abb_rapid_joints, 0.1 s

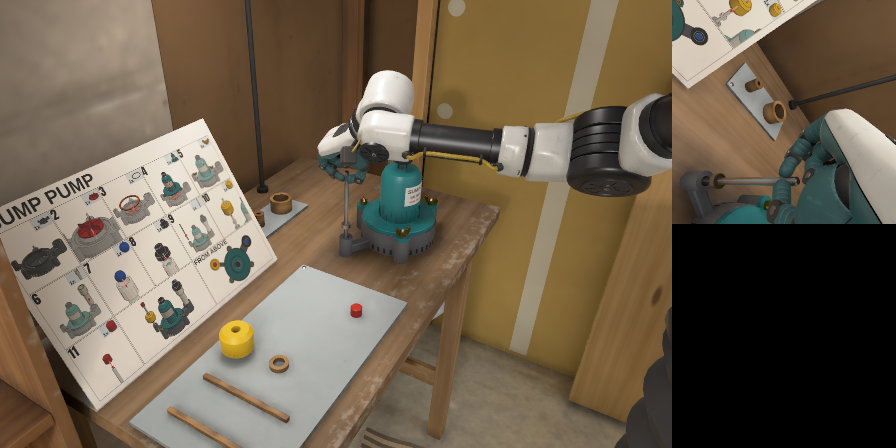R joints 11 46 76 14 -61 16, 437 -652 962, -17 -34 -93, 90 -44 0, 0, tips 18 36 107, 19 54 108, 7 45 63, -10 43 56, -22 41 51. Torso joints 462. Base. Camera 373 227 1410, 8 -85 -52, -100 -10 0
MoveAbsJ [11.1,46.3,75.6,14.0,-60.9,16.0], vmax, fine, tool0;
g_MoveTo 0.0;
Set_thumb [17.8,35.7,106.8];
Set_index [18.7,53.7,108.4];
Set_middle [6.5,44.9,62.6];
Set_ring [-9.8,42.6,55.8];
Set_little [-21.9,41.5,50.8];
Set_torso [462.4];
Set_base [0.0,0.0,0.0];

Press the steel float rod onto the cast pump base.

MoveAbsJ [11.1,46.3,75.6,14.1,-61.0,16.0], vmax, fine, tool0;
g_MoveTo 0.4;
Set_thumb [17.9,33.3,106.8];
Set_index [18.7,55.7,108.4];
Set_middle [6.5,44.8,63.1];
Set_ring [-10.2,42.1,56.3];
Set_little [-21.4,41.1,51.1];
